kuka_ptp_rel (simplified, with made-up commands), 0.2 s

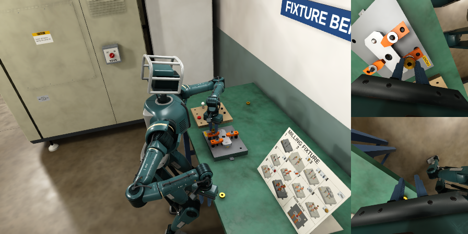R joints 123 107 -118 129 85 -99 -47, 271 -429 66, -1 0 -100, -95 32 1, 27. L joints 88 30 -80 130 94 -98 -18, 299 75 107, 1 1 -100, -89 46 -1, 27. Torso joints 365. Base. Camera 344 -1155 1085, -18 80 -57, 98 15 -11

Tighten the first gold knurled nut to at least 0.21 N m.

L: PTP_REL {A1 -0.93, A2 0.12, A3 0.86, A4 0.05, A5 -0.14, A6 -0.43, A7 -22.52}
L: GRIP(0.2)
